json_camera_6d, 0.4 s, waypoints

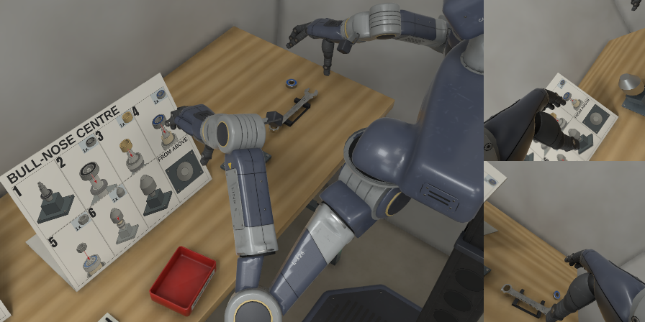R 169 -261 1396, -25 52 82, -75 -64 18, 96, tips 15 -12 123, 21 106 124, 4 106 125, -13 107 122, -28 104 102. L -96 -38 1155, -27 51 82, 45 82 -36, 77, tips 15 -5 126, 21 -94 127, 4 -99 126, -12 -100 122, -28 -100 105. Base. Camera 1077, 0 -67 -75
{"right": {"position": [0.169, -0.261, 1.396], "rotation": [-0.615, 0.566, -0.548, -0.749, -0.637, 0.183], "gripper": 0.096, "thumb": [0.015, -0.012, 0.123], "index": [0.021, 0.106, 0.124], "middle": [0.004, 0.106, 0.125], "ring": [-0.013, 0.107, 0.122], "little": [-0.028, 0.104, 0.102]}, "left": {"position": [-0.096, -0.038, 1.155], "rotation": [0.852, -0.273, 0.447, 0.451, 0.816, -0.362], "gripper": 0.077, "thumb": [0.015, -0.005, 0.126], "index": [0.021, -0.094, 0.127], "middle": [0.004, -0.099, 0.126], "ring": [-0.012, -0.100, 0.122], "little": [-0.028, -0.100, 0.105]}, "base": [0.000, 0.000, 0.000]}

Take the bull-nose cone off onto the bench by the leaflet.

{"right": {"position": [0.173, -0.253, 1.407], "rotation": [-0.616, 0.566, -0.548, -0.749, -0.637, 0.183], "gripper": 0.096, "thumb": [0.015, -0.012, 0.123], "index": [0.021, 0.106, 0.124], "middle": [0.004, 0.106, 0.125], "ring": [-0.013, 0.107, 0.122], "little": [-0.028, 0.104, 0.102]}, "left": {"position": [-0.046, -0.070, 1.224], "rotation": [0.975, 0.114, 0.190, -0.008, 0.874, -0.485], "gripper": 0.090, "thumb": [0.015, 0.006, 0.125], "index": [0.021, -0.099, 0.126], "middle": [0.004, -0.099, 0.126], "ring": [-0.013, -0.099, 0.122], "little": [-0.028, -0.100, 0.105]}, "base": [0.001, 0.000, 0.000]}
